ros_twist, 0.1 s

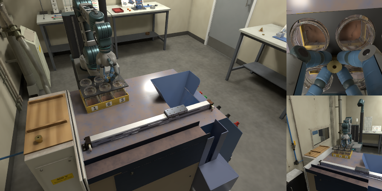R 439 43 135, 0 0 -100, -70 -71 0, 20, tips 0 -19 157, 20 0 156, 0 19 156, -19 0 156. Base. Camera 1316 -132 696, -72 32 -62, 40 92 1

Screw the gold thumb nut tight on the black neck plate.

twist: {linear: {x: -0.003, y: -0.003, z: 0.002}, angular: {x: 0.01, y: 0.01, z: -1.65}}
gripper: {position: 0.020}
thumb: {thumb_x: 0.000, thumb_y: -0.026, thumb_z: 0.006}
index: {index_x: 0.042, index_y: 0.005, index_z: 0.012}
middle: {middle_x: 0.000, middle_y: 0.036, middle_z: 0.010}
ring: {ring_x: -0.035, ring_y: 0.005, ring_z: 0.010}
cmd_vel: {linear: {x: 0.000, y: 0.000}, angular: {z: 0.00}}
